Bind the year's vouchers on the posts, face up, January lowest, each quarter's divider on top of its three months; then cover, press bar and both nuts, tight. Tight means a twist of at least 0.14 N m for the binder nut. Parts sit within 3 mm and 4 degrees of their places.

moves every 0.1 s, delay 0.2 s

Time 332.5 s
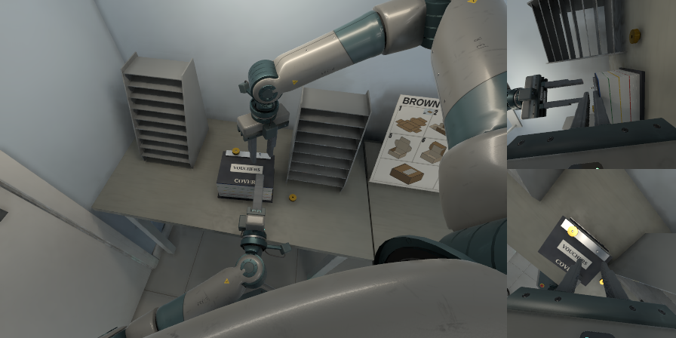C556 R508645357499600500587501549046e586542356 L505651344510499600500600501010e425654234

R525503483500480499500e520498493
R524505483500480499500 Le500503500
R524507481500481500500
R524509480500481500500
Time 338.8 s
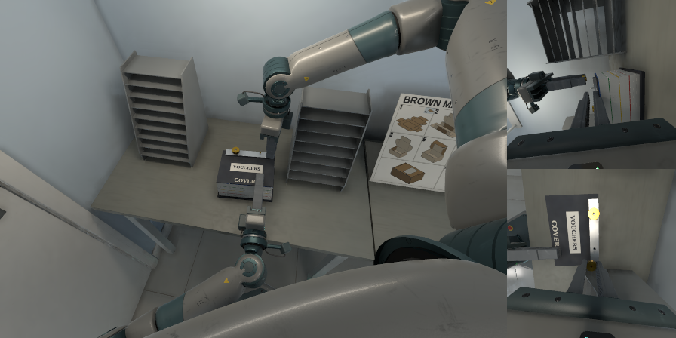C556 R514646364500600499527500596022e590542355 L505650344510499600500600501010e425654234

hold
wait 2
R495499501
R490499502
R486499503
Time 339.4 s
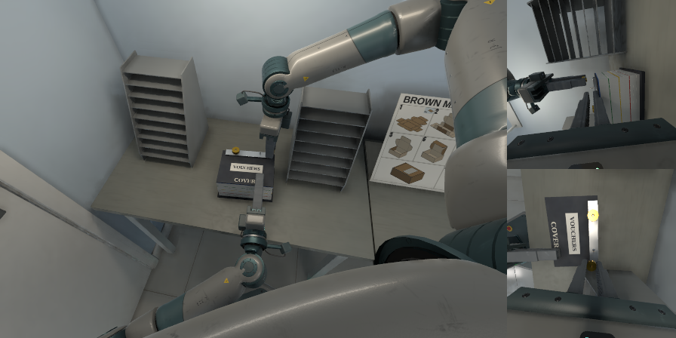C556 R513646364500600500527500596022e589542355 L505650344510499600500600501010e425654234

R485499503
R486499503
R487499503
R490499502
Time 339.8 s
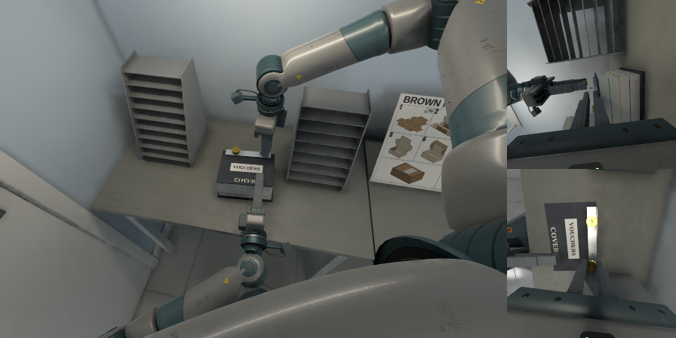C556 R509646365500600500527500596022e586542356 L505650344510499600500600501010e425654234

R492498501
hold
hold
hold
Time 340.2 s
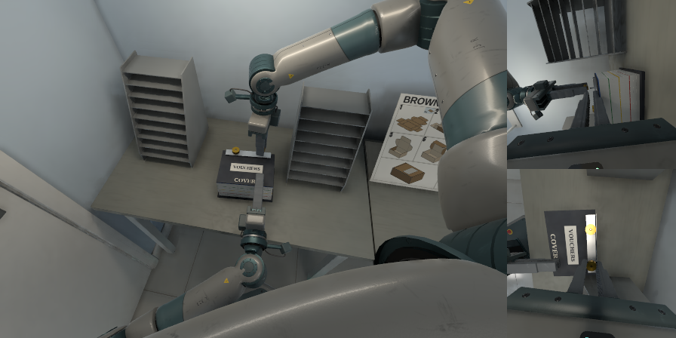C556 R506646366500600500527500596022e582543357 L505650344510499600500600501010e425654234

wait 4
R499501499
R499502499
R499503499e496500501
R500503499
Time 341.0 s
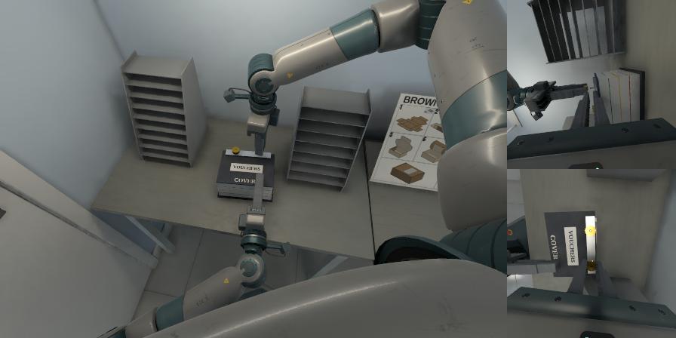C556 R505646366500600500527500596022e582543358 L505650344510499600500600501010e425654234

R500503499
R500504499
R500504499
R499504499
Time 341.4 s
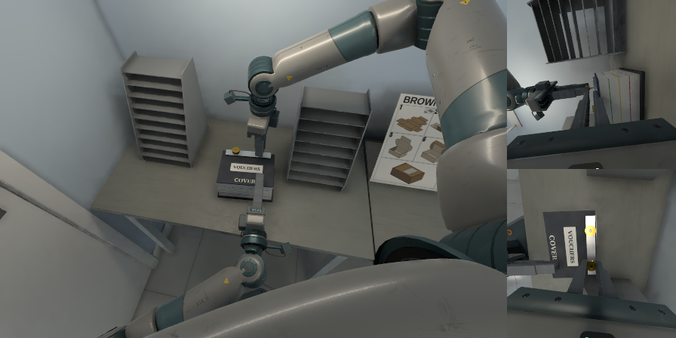C556 R505648366500600500527500596022e581543358 L505650344510499600500600501010e425654234

R499503499
R499502499
R500502499
R500502499
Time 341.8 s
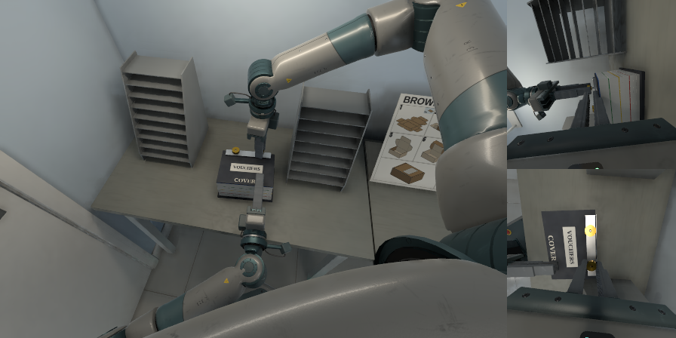C556 R505650366500600500527500596022e581544358 L505650344510499600500600501010e425654234

R500502500
R500503500
hold
hold
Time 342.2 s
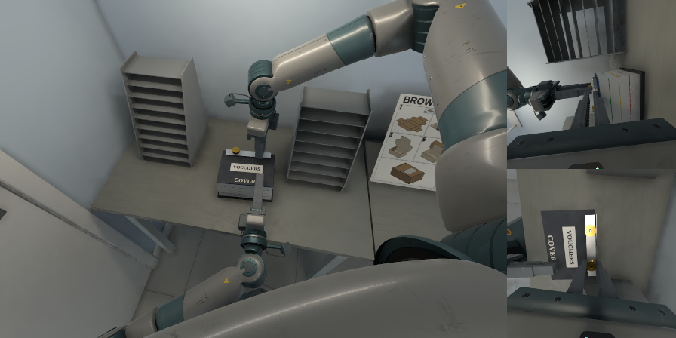C556 R505650366500600500527500596022e581544358 L505650344510499600500600501010e425654235

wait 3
R500503500500508500500
R500503499500518500500
R500503499500534500500
R500503499500548500500e499504500
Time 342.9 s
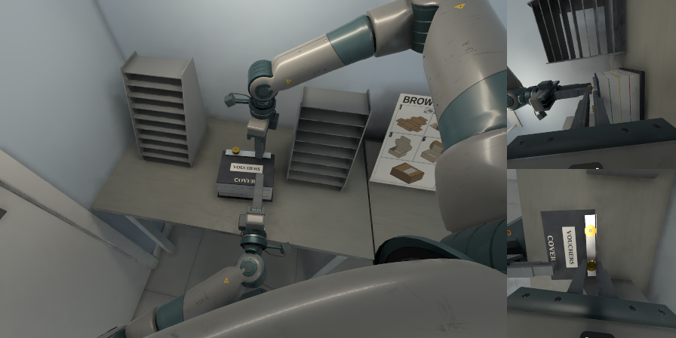C556 R505650367500600500532500595022e581545358 L505650344510499600500600501010e425654235

R500503499500557500500 Le500499499
R500503499500561500500
R500503499500562500500
R500503499500562500500
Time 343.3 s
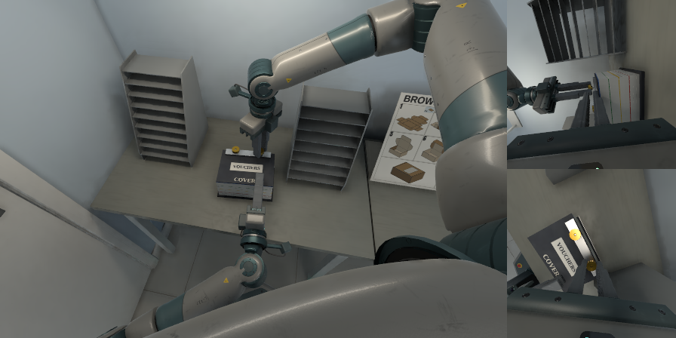C556 R505649367500600500572500570022e581544358 L505649344510499600500600501010e425654235

R500503499500562500500
R500503499500562500500
R500503499500562500500e501507500
R500503499500562500500
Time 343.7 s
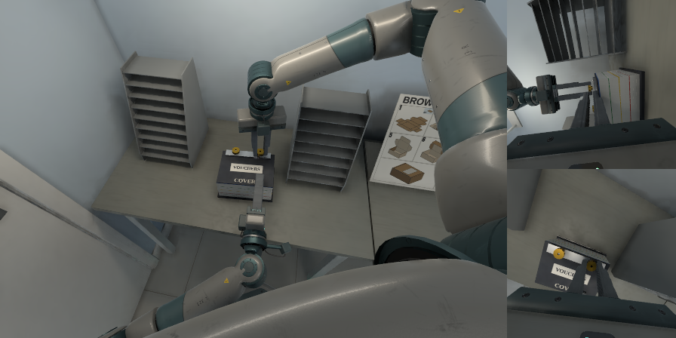C556 R505650367500600500600500503022e581547358 L505651344510499600500600501010e425654235

R500503499500562500500
R500503499500562500500e502507500
R500503499500562501500
R500503499500562500500
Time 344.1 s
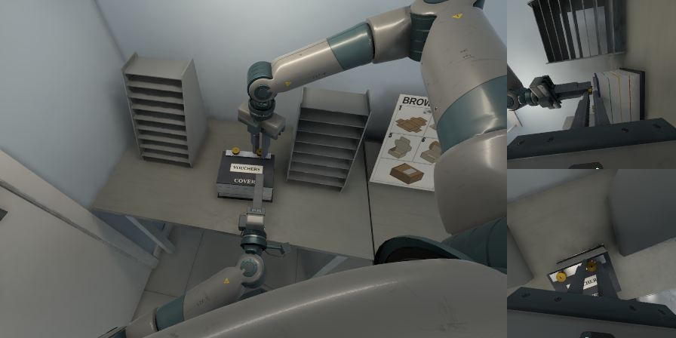C556 R505651366500600500575500434022e582549358 L505651344510499600500600501010e425654235

R500503499500562500500e501506500
R500503499500562500500
R500503499500562500500
R500503499500563500500e501507500
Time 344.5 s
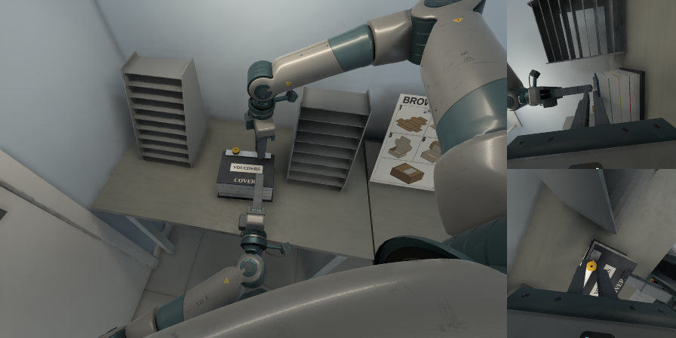C556 R505650366500600500510500401022e583550358 L505651344510499600500600501010e425654235

R500503499500563500500 Le499498500
R500502499500562500500
R500502499500562500500
R500502499500562500500
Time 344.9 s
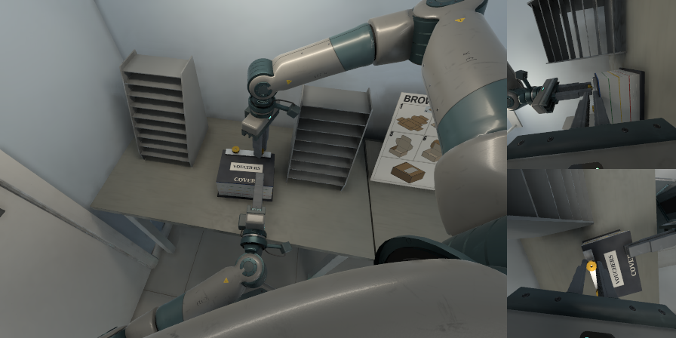C556 R505649366500600500432500426022e583550358 L505650344510499600500600501010e425654235

R500502499500562500500
R500502499500562500500
R500502499500562500500e501507499
R500502499500562500500 Le500500499
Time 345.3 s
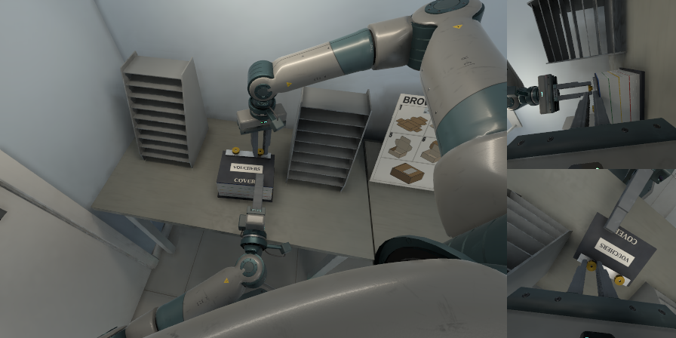C556 R505650366500600500400500492022e584554357 L505651344510499600500600501010e425654235

R500502499500562500500
R500502499500559500500e501507500
R500502499500541500500 Le499501500
R500502499500521500500
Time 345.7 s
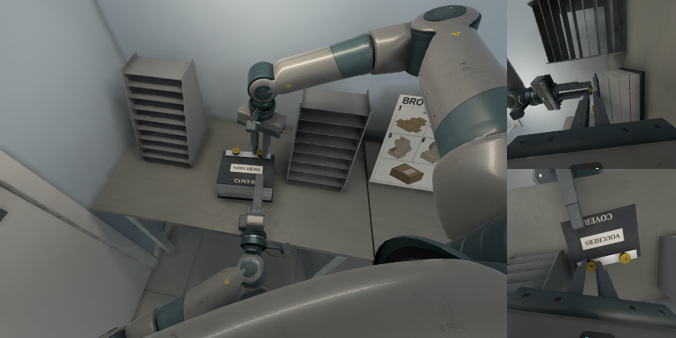C556 R505651367500600500416500554022e585556357 L505651344510499600500600501009e425654234

R500502499500507500500
hold
hold
R500502499500500500515
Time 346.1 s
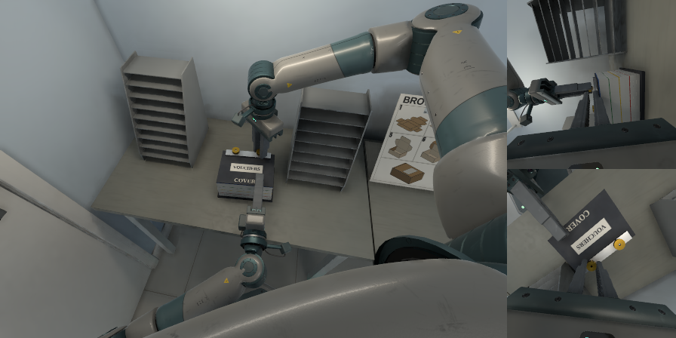C556 R505650367500600500441500581022e585555357 L505651344510499600500600501010e425654235

R500502499500500500513
hold
hold
hold
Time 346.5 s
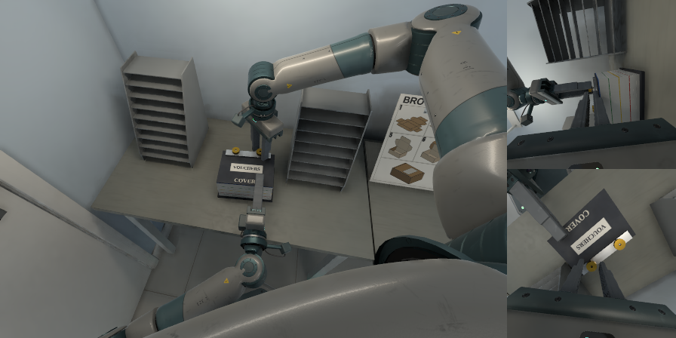C556 R505651366500600500441500581035e585556357 L505651344510499600500600501010e425654234

hold
R499499500500478500500
R499499500500456500500
R499499499500440500500
R500499499501435500500
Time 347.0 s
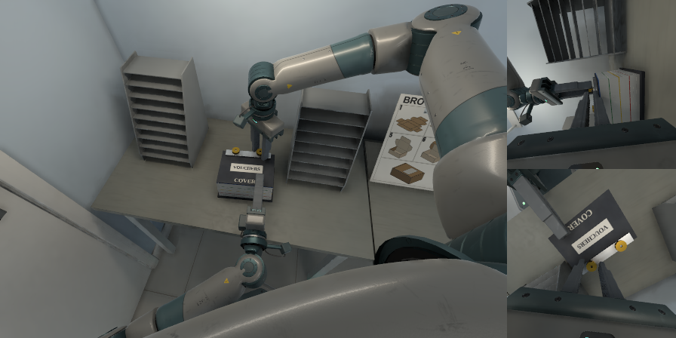C556 R505651366500600500425500566035e585555357 L505651344510499600500600501010e425654234

R500499499501434500500
R500499499500434500500e497494501
R499499499500434500500
R499499499500434500500
